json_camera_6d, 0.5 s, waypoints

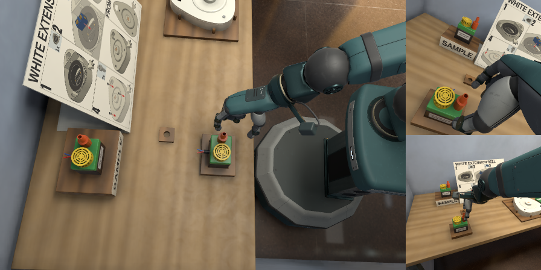R 72 -12 666, -13 54 83, -97 -23 -1, 39, tips 15 9 124, 15 84 126, 6 44 74. Camera 769, 7 -31 -95
{"arm": {"position": [0.072, -0.012, 0.666], "rotation": [-0.182, 0.810, -0.557, -0.974, -0.226, -0.010], "gripper": 0.039, "thumb": [0.015, 0.009, 0.124], "index": [0.015, 0.084, 0.126], "middle": [0.006, 0.044, 0.074]}}

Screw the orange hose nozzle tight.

{"arm": {"position": [0.091, -0.013, 0.658], "rotation": [-0.081, 0.873, -0.481, -0.993, -0.114, -0.039], "gripper": 0.040, "thumb": [0.015, 0.009, 0.124], "index": [0.015, 0.084, 0.126], "middle": [0.006, 0.044, 0.074]}}
